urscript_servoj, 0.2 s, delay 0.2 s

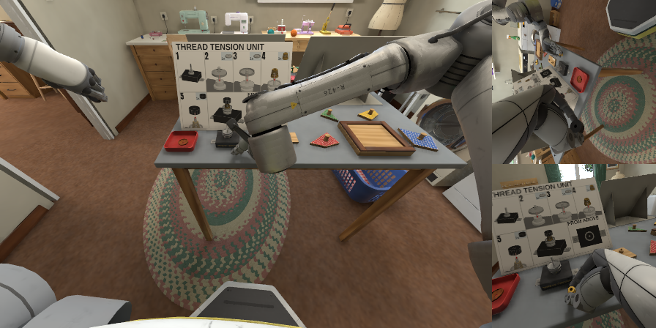R joints 105 40 -88 125 -134 76 -21, 533 69 833, 28 62 -74, 91 -41 0, 3, tips 16 37 134, 17 64 136, 7 47 72, -11 45 63. L joints 133 109 -124 100 -58 57 83, 553 466 982, 64 31 -71, -10 94 32, 12, tips 15 -30 134, 16 -69 135, 7 -49 69, -11 -46 61. Torso joints 480. Base. Head 5 46. Camera 134 9 1180, 69 5 -72, 8 -100 0
servoj([1.8341, 0.6953, -1.5278, 2.1838, -2.3404, 1.3242, -0.3616]) # right
rq_move(248) # right
set_thumb([0.016, 0.037, 0.134]) # right
set_index([0.017, 0.064, 0.136]) # right
set_middle([0.007, 0.047, 0.072]) # right
set_ring([-0.011, 0.045, 0.063]) # right
servoj([2.3128, 1.9055, -2.1563, 1.7494, -1.0183, 1.0021, 1.4508]) # left
rq_move(225) # left
set_thumb([0.015, -0.030, 0.134]) # left
set_index([0.016, -0.069, 0.135]) # left
set_middle([0.007, -0.049, 0.069]) # left
set_ring([-0.011, -0.046, 0.061]) # left
set_torso([0.480])
set_base([0.000, 0.000, 0.0000])
set_head([0.0797, 0.7997])

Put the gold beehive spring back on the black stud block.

servoj([1.9110, 0.7816, -1.4949, 2.0967, -2.1983, 1.2342, -0.5022]) # right
rq_move(255) # right
set_thumb([0.017, 0.050, 0.130]) # right
set_index([0.019, 0.052, 0.132]) # right
set_middle([0.007, 0.048, 0.068]) # right
set_ring([-0.011, 0.046, 0.060]) # right
rq_move(255) # left
set_thumb([0.013, -0.038, 0.132]) # left
set_index([0.018, -0.061, 0.133]) # left
set_base([0.000, 0.000, -0.0001])
